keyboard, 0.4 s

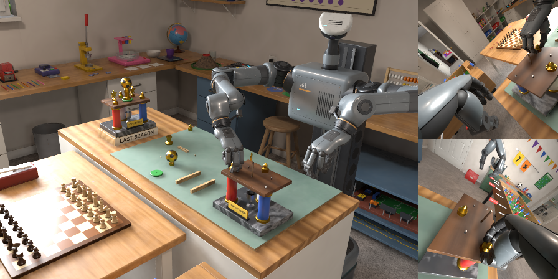R 95 625 1189, 1 100 -3, 40 -3 -92, 20, tips 17 28 124, 25 66 125, 6 63 125, -13 40 67. L 336 547 1020, 0 100 0, 89 0 47, 35, tips 17 -21 123, 26 -72 124, 6 -72 124, -13 -40 66. Base. Camera 799, 1 40 91, 100 -2 0

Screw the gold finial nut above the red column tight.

R> e2 x18 thumb 3 24 -9 index -1 -11 -4 middle 0 -7 -5 ring 0 -1 -2 L> x1
